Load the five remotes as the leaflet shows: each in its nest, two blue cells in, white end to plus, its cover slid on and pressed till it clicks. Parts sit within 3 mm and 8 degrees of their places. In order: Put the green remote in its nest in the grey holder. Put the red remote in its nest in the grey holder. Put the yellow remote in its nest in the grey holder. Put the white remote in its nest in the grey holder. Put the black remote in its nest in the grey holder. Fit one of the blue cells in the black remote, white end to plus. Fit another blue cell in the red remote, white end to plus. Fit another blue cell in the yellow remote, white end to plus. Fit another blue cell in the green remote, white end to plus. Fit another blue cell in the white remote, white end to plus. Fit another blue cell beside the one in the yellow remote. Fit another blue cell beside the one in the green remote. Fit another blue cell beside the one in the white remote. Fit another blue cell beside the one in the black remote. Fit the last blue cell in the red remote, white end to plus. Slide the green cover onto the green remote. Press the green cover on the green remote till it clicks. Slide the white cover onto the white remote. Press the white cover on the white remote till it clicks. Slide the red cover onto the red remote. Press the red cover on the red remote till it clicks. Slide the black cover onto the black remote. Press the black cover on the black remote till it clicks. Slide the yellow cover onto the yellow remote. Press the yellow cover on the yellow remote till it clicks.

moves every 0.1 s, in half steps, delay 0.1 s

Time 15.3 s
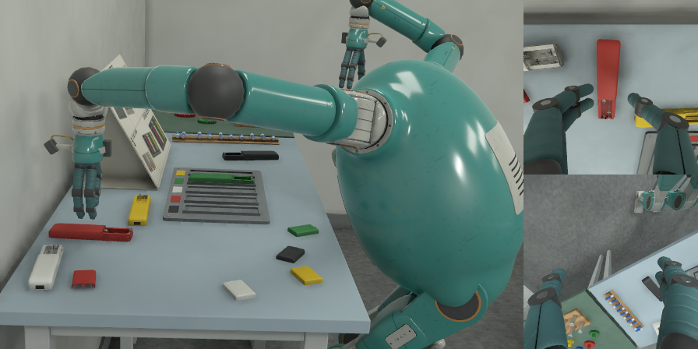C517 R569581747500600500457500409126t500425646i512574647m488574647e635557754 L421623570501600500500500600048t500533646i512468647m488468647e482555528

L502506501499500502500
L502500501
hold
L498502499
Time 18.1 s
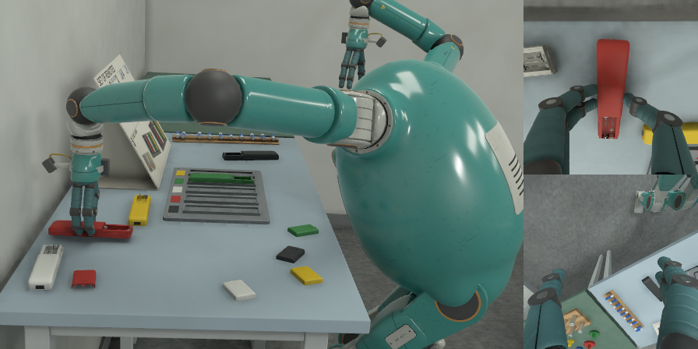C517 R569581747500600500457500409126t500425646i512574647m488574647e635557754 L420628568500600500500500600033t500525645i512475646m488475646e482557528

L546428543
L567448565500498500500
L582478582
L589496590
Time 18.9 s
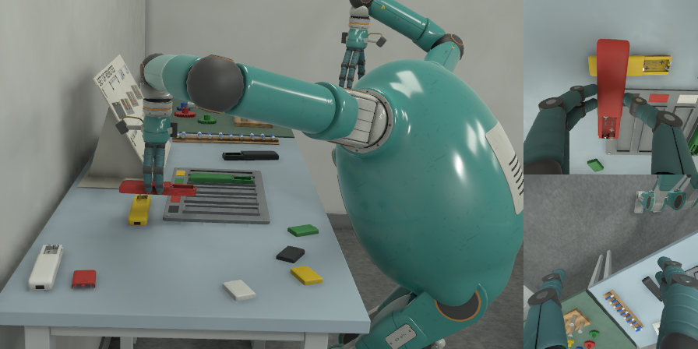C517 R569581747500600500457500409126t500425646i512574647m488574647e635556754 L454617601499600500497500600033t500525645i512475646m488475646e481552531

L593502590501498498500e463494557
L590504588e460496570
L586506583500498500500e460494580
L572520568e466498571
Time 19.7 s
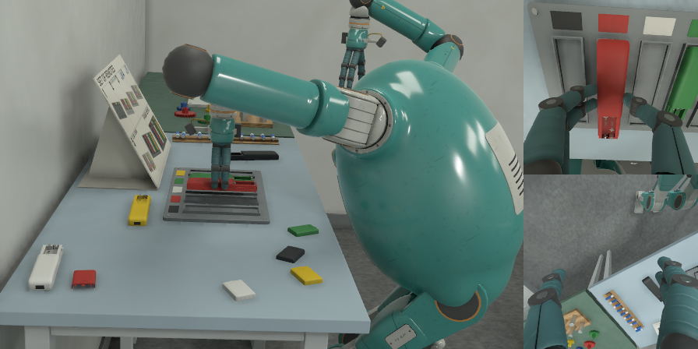C517 R569581747500600500457500409126t500425646i512574647m488574647e635557754 L481625627500600500495500600033t500525645i512475646m488475646e468552555

hold
L500500500
hold
L500500500
L500506500
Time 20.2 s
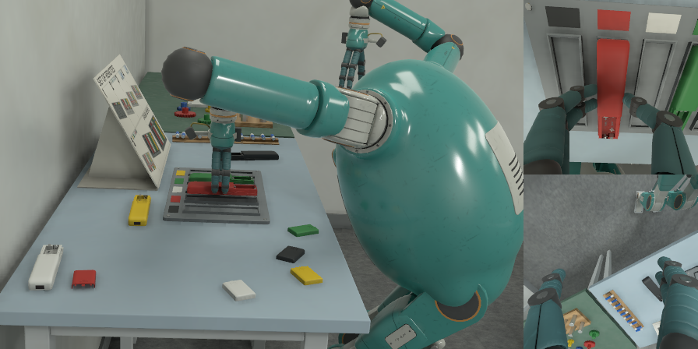C517 R569581747500600500458500409126t500425646i512574647m488574647e635557754 L481626627500600500495500600033t500525645i512475646m488475646e468553554

L500510500
L500514500
L500516500
L500514500
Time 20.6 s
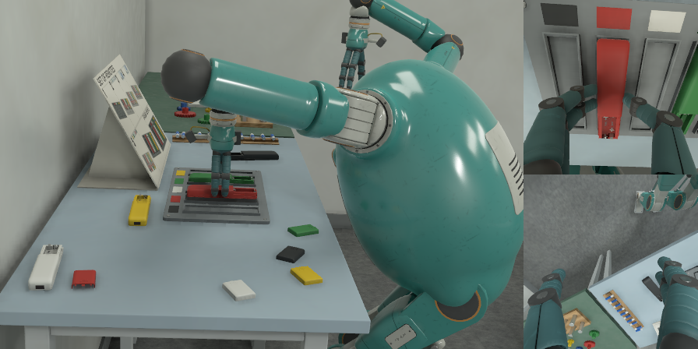C517 R569581747500600500457500409126t500425646i512574647m488574647e635557754 L481629627500600500495500600033t500525645i512475646m488475646e468554555

L500510500
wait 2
L500500500
hold
Lt500488496i500510497m500510497
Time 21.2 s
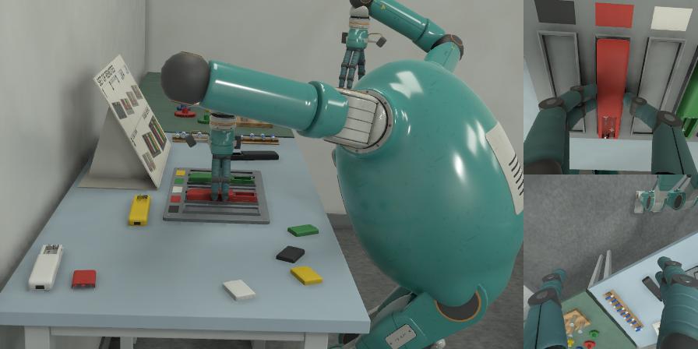C517 R569581747500600500457500409126t500425646i512574647m488574647e635557754 L481630627500600500495500600033t500525645i512475646m488475646e467555555

Lt500496499i500503499m500503499
Lt500501500i500499500m500499500
Lt500502500i500498500m500498500
Lt500503500i500497500m500497500
Lt500504500i500496500m500496500
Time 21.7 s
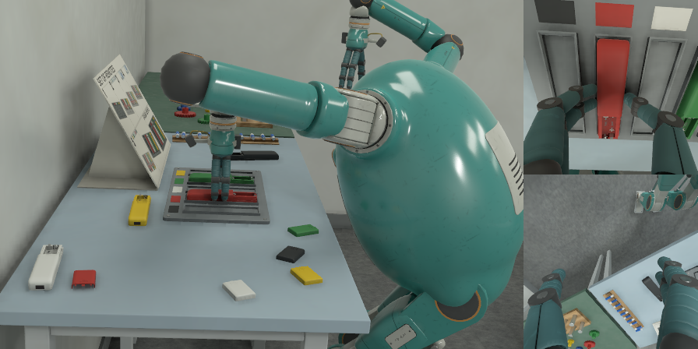C517 R569581747500600500457500409126t500425646i512574647m488574647e635557754 L481630627500600500495500600038t500528645i512473646m488473646e467555555

Lt500506500i500495500m500495500
hold
hold
hold
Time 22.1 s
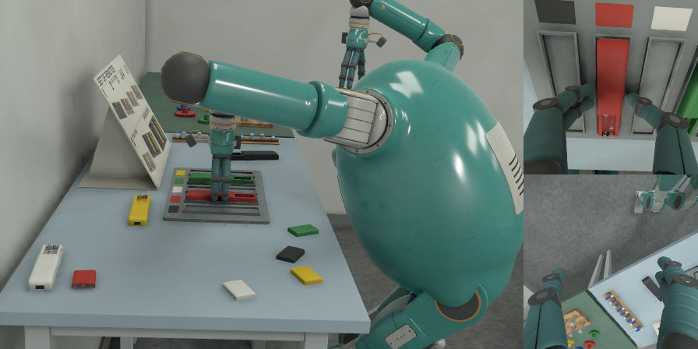C517 R569581747500600500457500409126t500425646i512574647m488574647e635557754 L481630627500600500495500600048t500533645i512468646m488468646e467555555

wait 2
L500482500
L495462497500494500500
L476448486500470500500
L456446475500444500500
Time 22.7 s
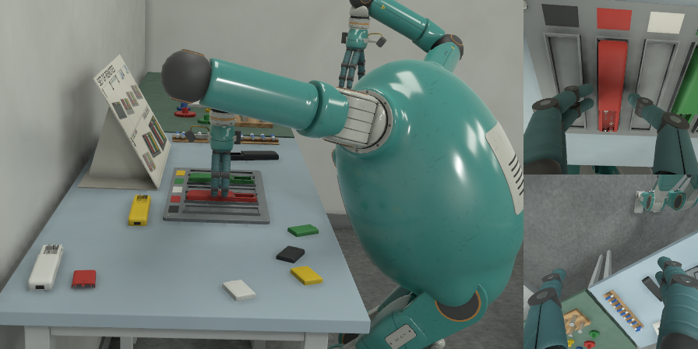C517 R569581747500600500457500409126t500425646i512574647m488574647e635557754 L480625626500600500490500600049t500533645i512468646m488468646e469552552

L439462466500428500500e522484457
L429486462500422500500e520492460
L429498462500420500500e517496468
L431500463500420500500e512504475
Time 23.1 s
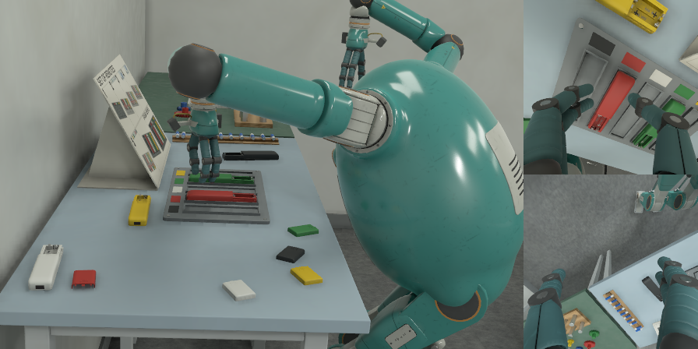C517 R569581747500600500457500409126t500425646i512574647m488574647e635557754 L467618619500600500440500580049t500533645i512468646m488468646e473550544

L431498463500422500500e510504482
L431500463500422500500
L430500464499424502500
L431504463499428502500
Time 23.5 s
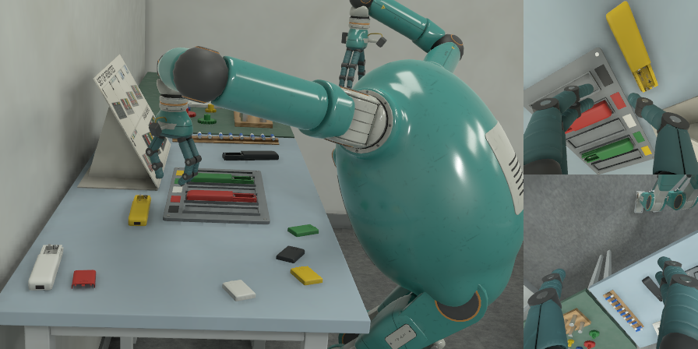C517 R569581747500600500457500409126t500425646i512574647m488574647e635557754 L452618611500600500405500532049t500533645i512468646m488468646e475551540

L438514467500440500500
L451524472500454500500
L474526485499476502500
L491522496499492502500
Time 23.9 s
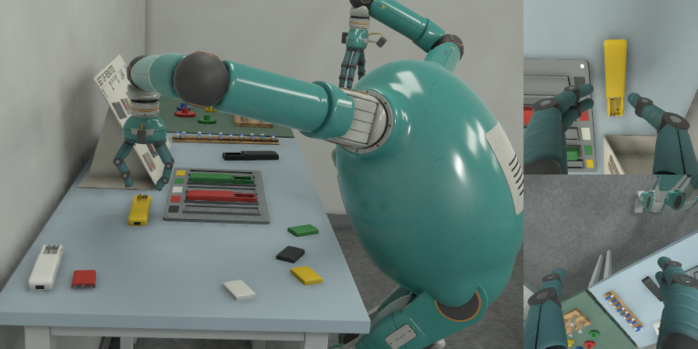C517 R569581747500600500457500409126t500425646i512574647m488574647e635557754 L440621604500600500400500492049t500533645i512468646m488468646e475553539

L500514500
hold
L500500500
hold
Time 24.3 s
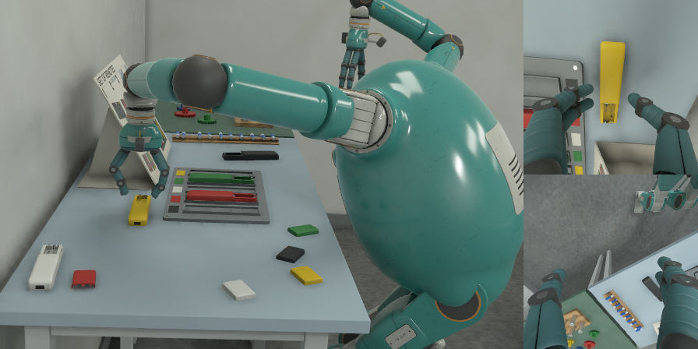C517 R569581747500600500457500409126t500425646i512574647m488574647e635557754 L439624604500600500400500491049t500533645i512468646m488468646e475554539

L500504500
L500520500
L501538498
L501542498
L502534501
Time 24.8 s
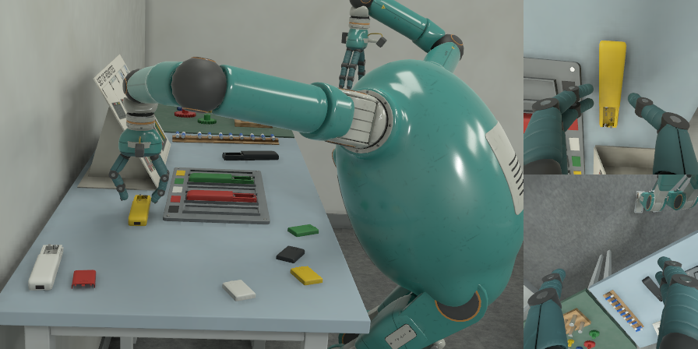C517 R569581747500600500458500409126t500425646i512574647m488574647e635557754 L439629604500600500400500491049t500533645i512468646m488468646e474556539

L502520501e499500502
Le501492503
hold
hold
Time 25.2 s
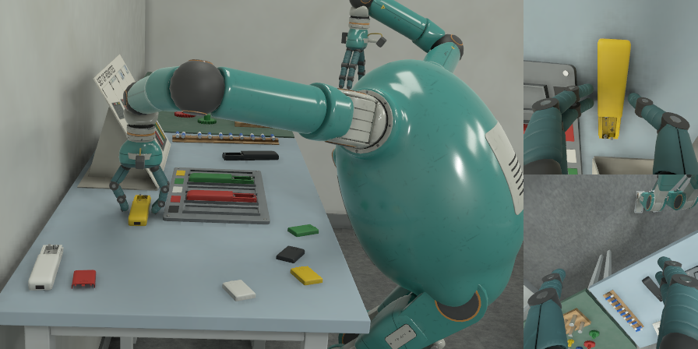C517 R569581747500600500457500409126t500425646i512574647m488574647e635557754 L440633604500600500400500491049t500533645i512468646m488468646e474556540

Lt500496500i500504500m500504500
Lt500495500i500505500m500505500
Lt500495500
Lt500495500i500505500m500505500
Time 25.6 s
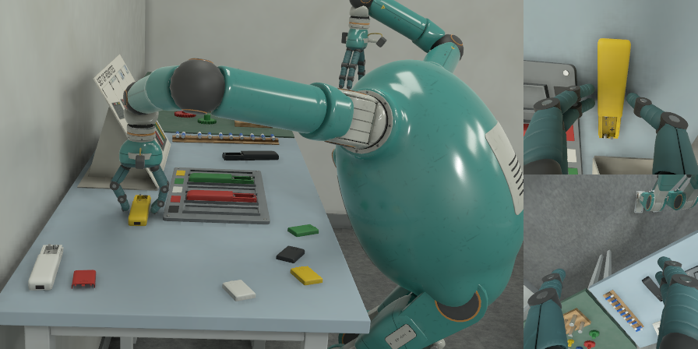C517 R569581747500600500457500409126t500425646i512574647m488574647e635557754 L440633604500600500400500491041t500530645i512471646m488471646e474556540

Lt500495500i500505500m500505500
Lt500495500i500505500
Lt500497500i500502500m500501500
Lt500491497i500506498m500506498
Lt500485495i500511497m500511497
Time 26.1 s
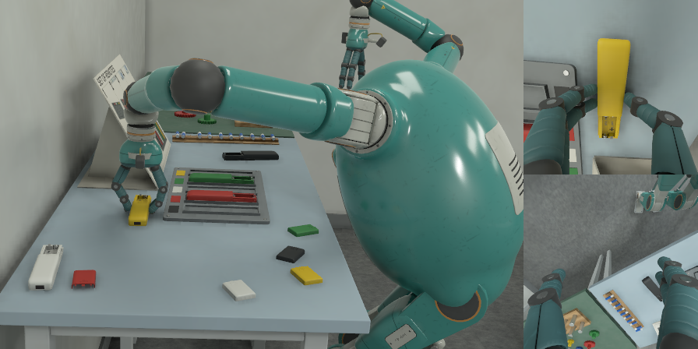C517 R569581747500600500458500409126t500425646i512574647m488574647e635557754 L440633604500600500400500491035t500526646i512475647m488474647e474556540

Lt500483494i500512496m500512496
Lt500483494i500513496m500513496
L500496500500502500500
L500480500m500513497
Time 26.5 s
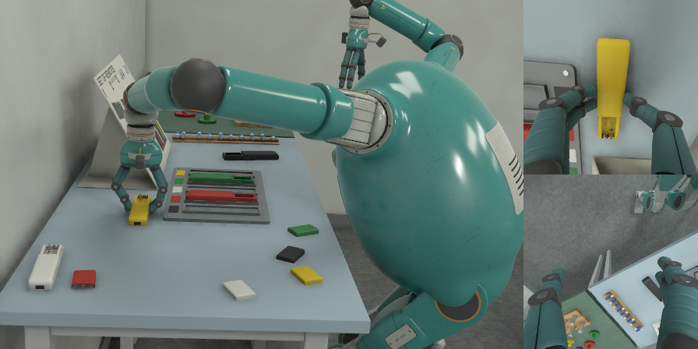C517 R569581747500600500457500409126t500425646i512574647m488574647e635557754 L440633604500600500400500492033t500525645i512475646m488475646e474556540

L502458504500506500500
L514434522500520500500
L528424548500538500500
L543448580500554500500
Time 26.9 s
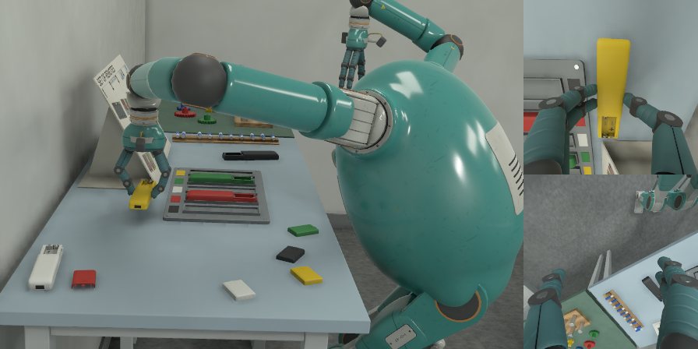C517 R569581747500600500457500409126t500425646i512574647m488574647e635557754 L442620609499600500400499507033t500525645i512475646m488475646e474552541

L553480604500562500500
L557496616500568500500e466492588
L558498617500572500500
L561498616499574497500
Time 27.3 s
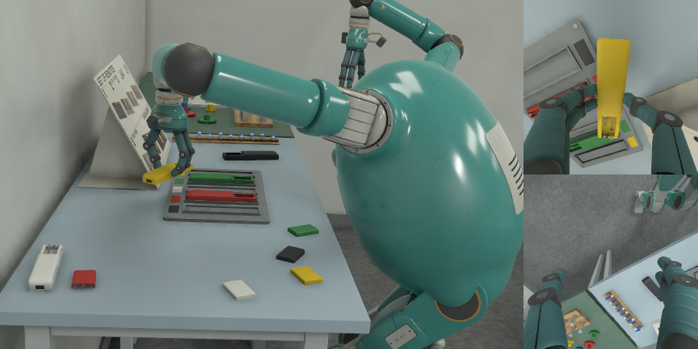C517 R569581747500600500457500409126t500425646i512574647m488574647e635556754 L455617633499600500416499555033t500525645i512475646m488475646e467550559

L561500614499574497500
L561500614500574500500
L561500614502570501500e498502613
L559502613503564499500e507502614
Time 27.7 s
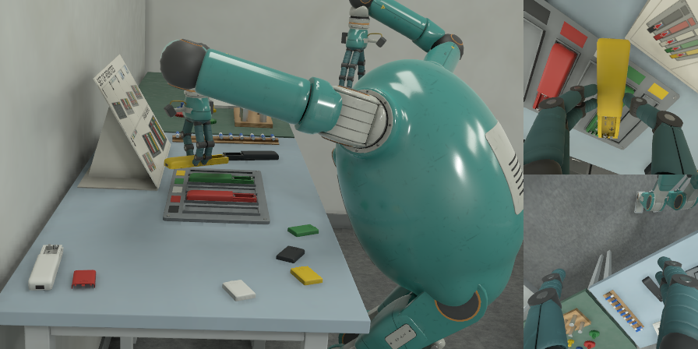C517 R569581747500600500457500409126t500425646i512574647m488574647e635556754 L468617658500600499458501591033t500525645i512475646m488475646e465552584

L558506607501558498500
L545520586500546500500
L530532562502532501500
L516534530502516501500
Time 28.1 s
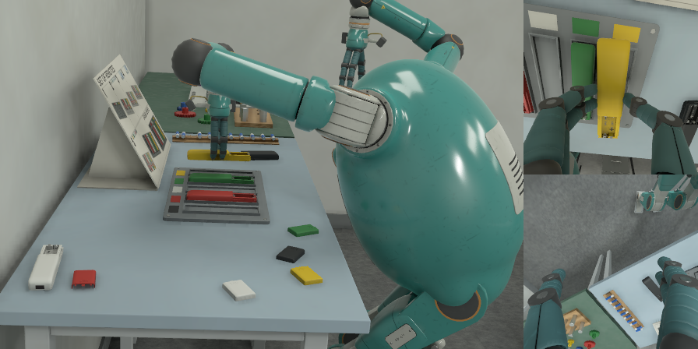C517 R569581747500600500457500409126t500425646i512574647m488574647e635556754 L478621677500600499492501600033t500525645i512475646m488475646e468555603

L506530509
L500516500
L498506499
hold
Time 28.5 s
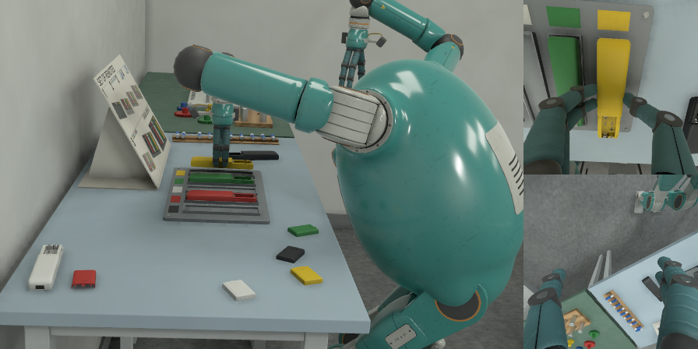C517 R569581747500600500458500409126t500425646i512574647m488574647e635556754 L479625678500600499494501600033t500525645i512475646m488475646e468558605

hold
L501506498501502498500
L501512498
L501516498
L501518498498500499500
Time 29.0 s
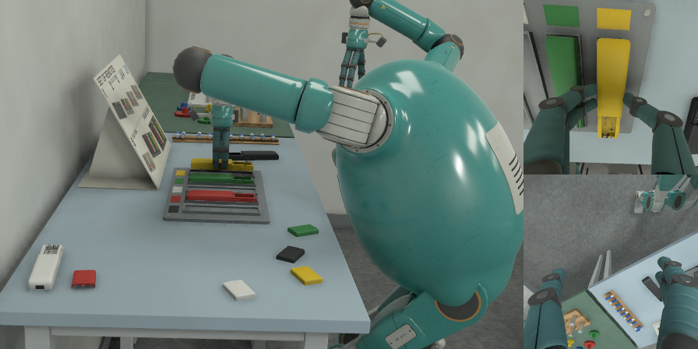C517 R569581747500600500457500409126t500425646i512574647m488574647e635556754 L479627678501600500495500600033t500525645i512475646m488475646e467559604

L501516498
L501510498
hold
hold
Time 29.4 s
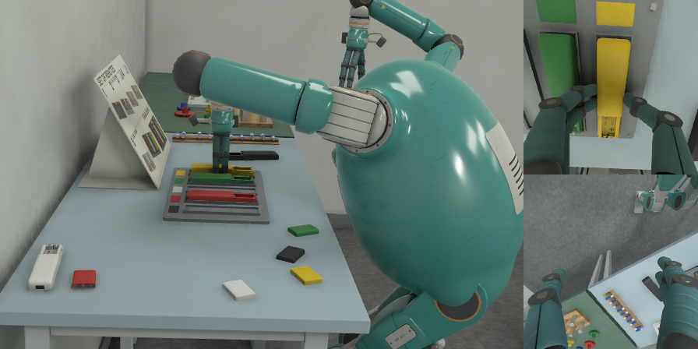C517 R569581747500600500457500409126t500425646i512574647m488574647e635556754 L479630677501600499495501600033t500525645i512475646m488475646e467560605

L498500499
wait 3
Lt500492498i500507499m500507499
Lt500499500i500501500m500501500
Lt500501500i500499500m500499500
Lt500502500i500497500m500497500
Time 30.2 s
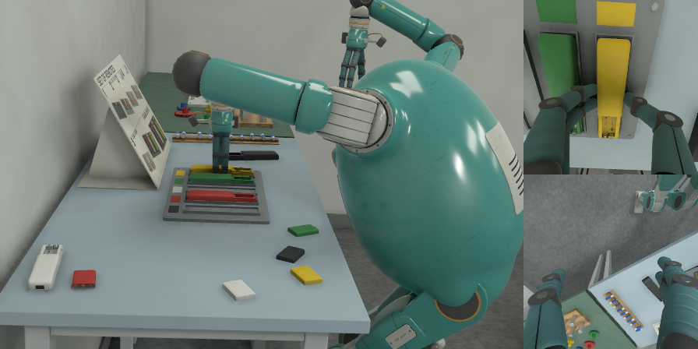C517 R569581747500600500457500409126t500425646i512574647m488574647e635556754 L479630677501600499495501600036t500527646i512474647m488474647e467560604

Lt500503500i500496500m500496500
Lt500506500i500494500m500494500
Li500496500
hold
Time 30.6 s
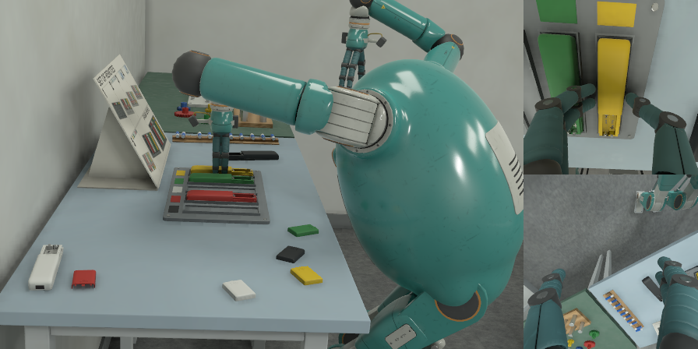C517 R569581747500600500457500409126t500425646i512574647m488574647e635556754 L479630677501600499495501600046t500532646i512469647m488469647e467560604

Li500499500
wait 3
L500480500
L499460494500498500500
L484442470500488500500
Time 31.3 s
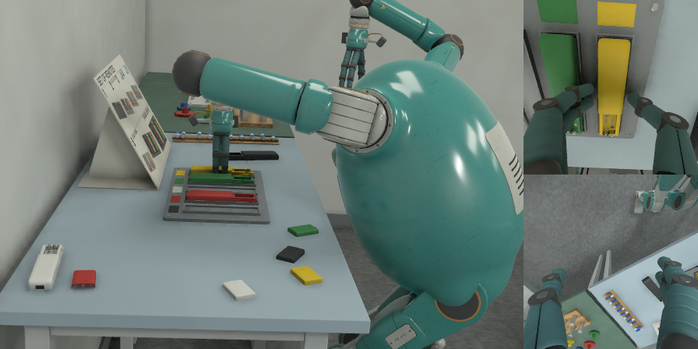C517 R569581747500600500457500409126t500425646i512574647m488574647e635556754 L479627677501600499494501600048t500533646i512468647m488467647e467558604

L470440438500480500500
L457462410500476500500e488468407
L454488394500472500500
L452498385500468500500
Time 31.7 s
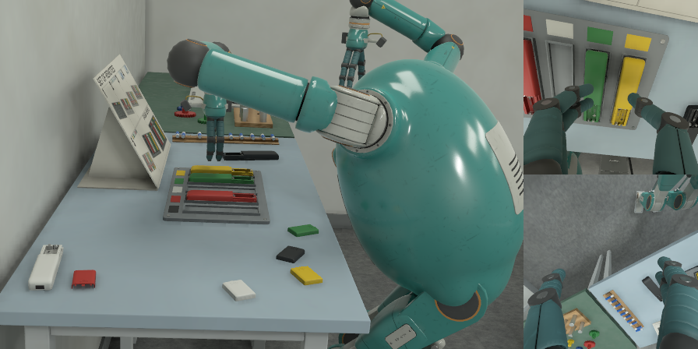C517 R569581747500600500458500409126t500425646i512574647m488574647e635557754 L472618662501600500479500598048t500533646i512468647m488467647e465552585

L452500385498466499500
L448500385498464499500
L447500386500462500500
L448500387500462500500e528496398
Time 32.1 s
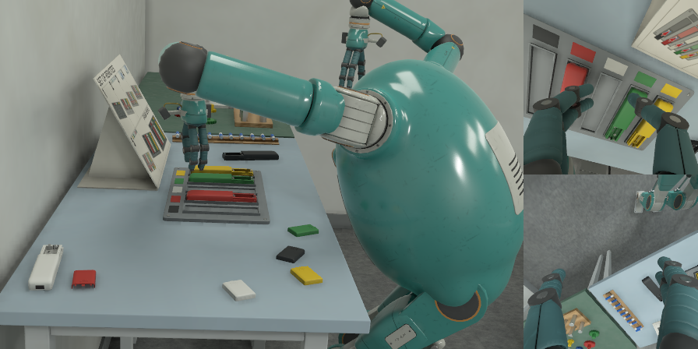C517 R569581747500600500457500409126t500425646i512574647m488574647e635557754 L461617637501600500454500589048t500533646i512468647m488467647e467553559

L449502386498460499500e535496403
L451502387498460499500e538500412
L451502387497458501500e541502419
L453502388499458502500e543502426
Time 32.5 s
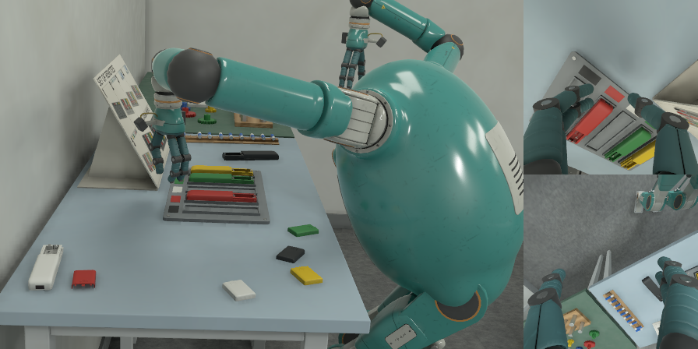C517 R569581747500600500457500409126t500425646i512574647m488574647e635557754 L450618612501600501430500571048t500533646i512468647m488467647e475552540

L451500387499458502500
L451500387500460500500
L449496386500458500500
L451496387497460501500
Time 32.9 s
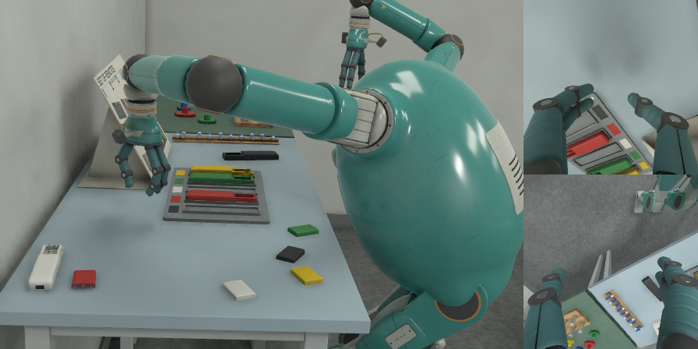C517 R569581747500600500457500409126t500425646i512574647m488574647e635557754 L439618587501600501411500546048t500533646i512468647m488467647e485553526

L453496388497460501500
L451500387499462502500
L449502386500464500500
L448502387500466500500
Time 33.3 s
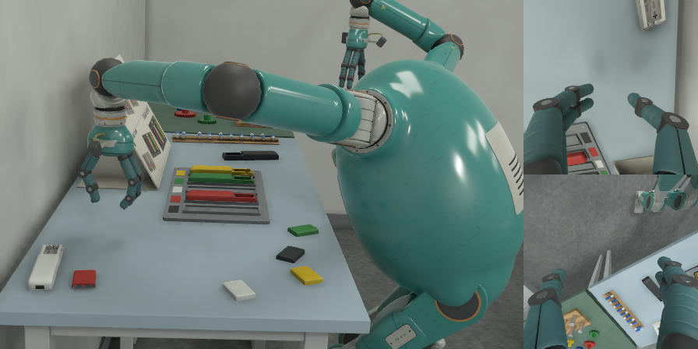C517 R569581747500600500457500409126t500425646i512574647m488574647e635557754 L428617562500600501402500518048t500533646i512468647m488467647e490554520

L447502389499466502500
L449502390497470501500
L453504398497474501500
L461514415499480502500e483504515
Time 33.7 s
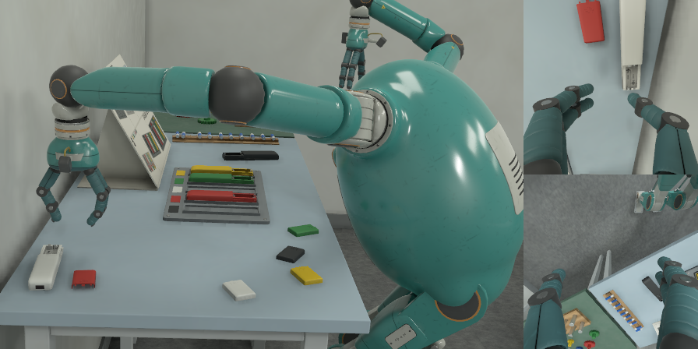C517 R569581747500600500457500409126t500425646i512574647m488574647e635557754 L417618538501600501400501493048t500533646i512468647m488467647e489556521

L470524434499484502500
L483528464
L495528487
L499516497
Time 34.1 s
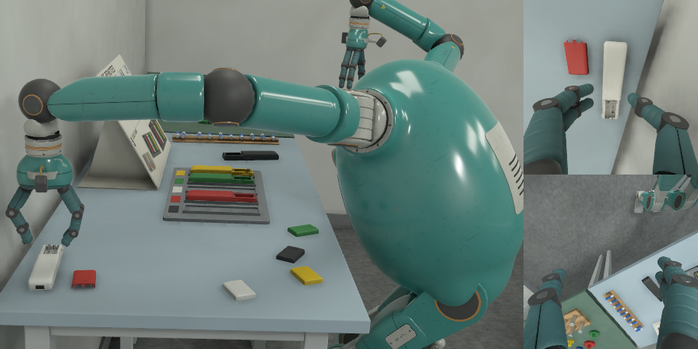C517 R569581747500600500458500409126t500425646i512574647m488574647e636556754 L412623526500600501401500484048t500533646i512468647m488467647e486557523

L500506500
hold
hold
L500520500
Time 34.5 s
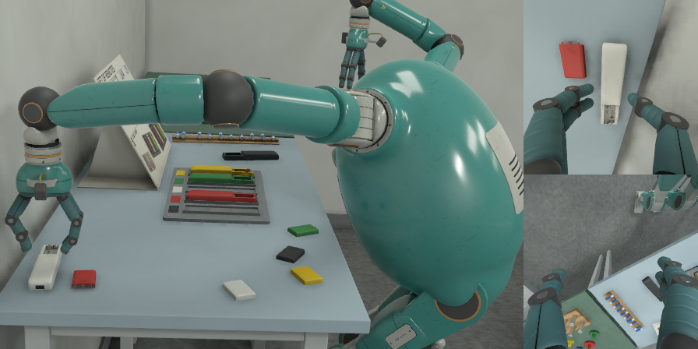C517 R569581747500600500457500409126t500425646i512574647m488574647e636556754 L412624526500600500401500484048t500533646i512468647m488467647e486557523

L498538499500504500500
L497542501
L497532501
L500518500
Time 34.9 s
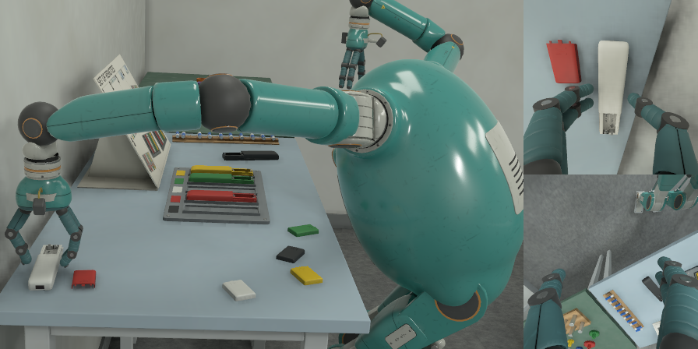C517 R569581747500600500457500409126t500425646i512574647m488574647e636556754 L411632526500600500401500486048t500533646i512468647m488467647e485559524

L500506500
hold
hold
Lt500496500i500505500m500505500
Lt500495500
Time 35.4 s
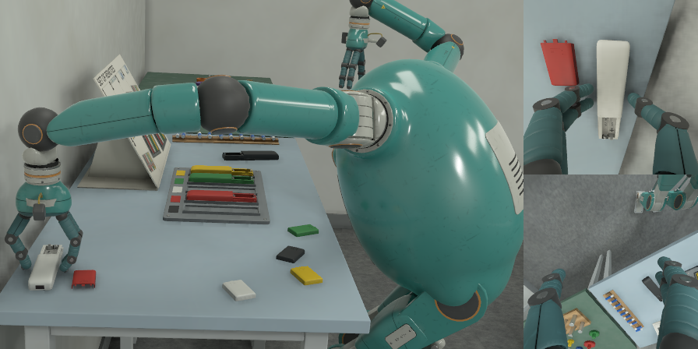C517 R569581747500600500457500409126t500425646i512574647m488574647e636556754 L411633526500600500401500486047t500532646i512469647m488468647e485560524

Lt500495500i500505500m500506500
Lt500495500i500505500m500506500
Lt500495500i500505500m500506500
Lt500498500i500505500m500506500
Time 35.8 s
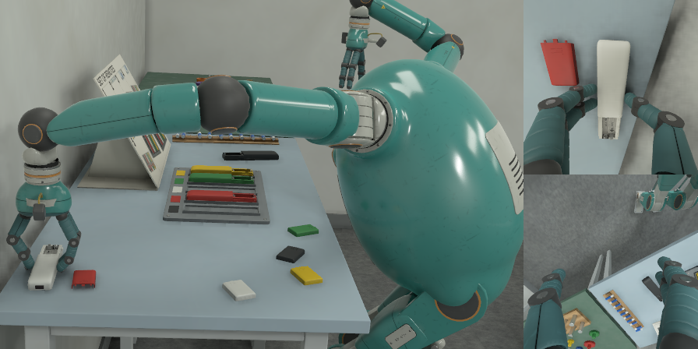C517 R569581747500600500457500409126t500425646i512574647m488574647e636556754 L411633526500600500401500486035t500527646i512475647m488475647e485560524

Lt500496499i500503499m500503499
Lt500489496i500507497m500507497
Lt500483494i500511496m500511496
Lt500483494i500512496m500512496
Lm500513497
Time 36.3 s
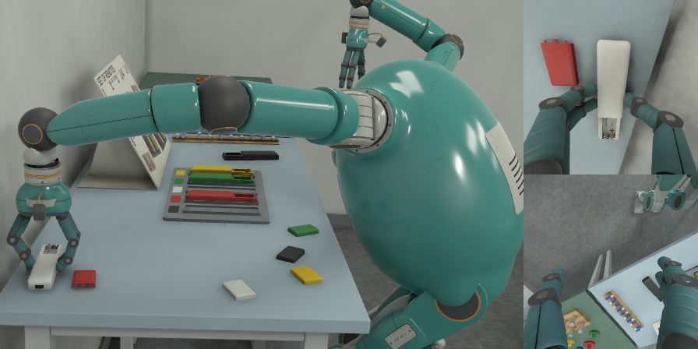C517 R569581747500600500457500409126t500425646i512574647m488574647e636556754 L411633526500600500401500486033t500525645i512475646m488476646e485560524

hold
Lm500513496
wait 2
L502480501
L505456503500502500500
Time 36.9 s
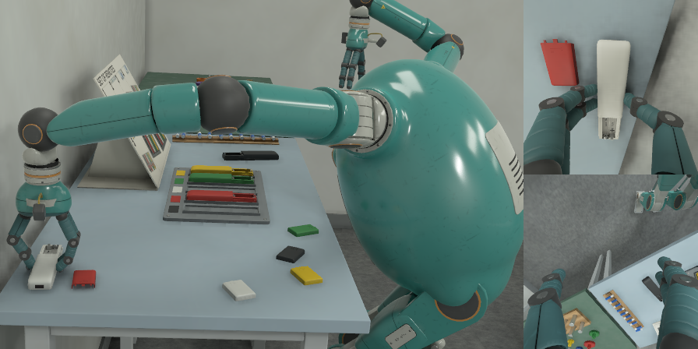C517 R569581747500600500457500409126t500425646i512574647m488574647e636556754 L412633526500600500401500486033t500525645i512476646m488476647e485559524

L516432523500512500500
L528426548500524500500
L544448578500532500500
L556478599500534500500
